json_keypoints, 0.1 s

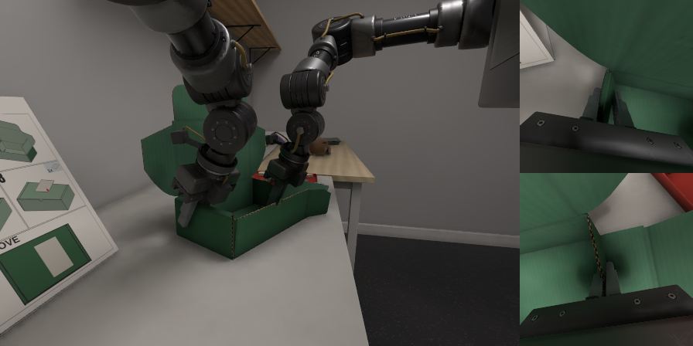R 526 -74 822, 39 -6 -92, -15 -99 0, 2. L 592 149 845, 50 -6 -86, -17 -98 -3, 23. Base. Camera 226 538 1052, 47 -85 -22, -87 -49 1
{"right": {"points": [478.5, -66.8, 932.4, 527.3, -62.8, 822.2, 523.9, -84.9, 822.2]}, "left": {"points": [531.5, 156.1, 948.3, 588.4, 127.7, 844.4, 595.6, 169.7, 845.6]}, "base": [0.0, 0.0, 0.000]}

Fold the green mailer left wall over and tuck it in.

{"right": {"points": [479.6, -66.9, 931.2, 528.1, -64.1, 821.0, 525.0, -84.1, 821.0]}, "left": {"points": [531.5, 154.4, 944.8, 588.3, 128.2, 840.4, 595.2, 167.9, 842.0]}}
